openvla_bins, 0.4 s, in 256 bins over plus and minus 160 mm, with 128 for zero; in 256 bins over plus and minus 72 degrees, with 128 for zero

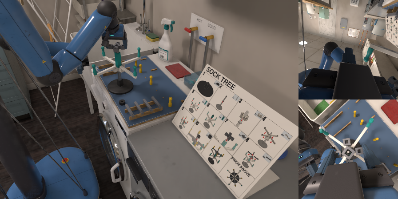R -155 -258 1077, 3 37 93, 100 4 -4, 77. L -328 -138 1070, 28 59 -76, 96 -17 22, 0. Base. Camera 1570, 0 -79 -62

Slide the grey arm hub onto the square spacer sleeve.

128 132 131 128 128 128 183 128 128 128 128 128 128 0 128 128 128
